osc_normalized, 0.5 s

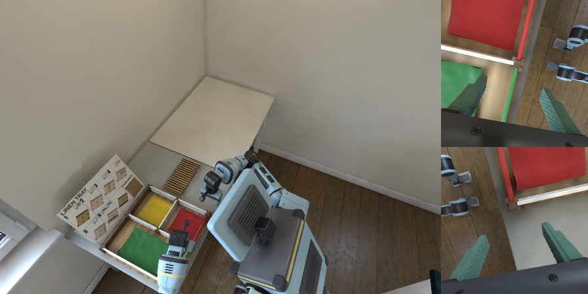R 472 -144 947, 0 8 -100, 100 2 0, 78. L 474 126 948, 1 -18 -98, -100 -1 -1, 78. Base. Camera 195 424 2191, 25 -59 -77, -90 -43 4

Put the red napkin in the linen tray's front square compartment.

[-0.229, -0.326, 0.093, -0.067, -0.006, 0.000, -0.91, -0.200, 0.329, 0.093, 0.182, 0.005, 0.003, -0.91, 0.000, 0.000, 0.000]
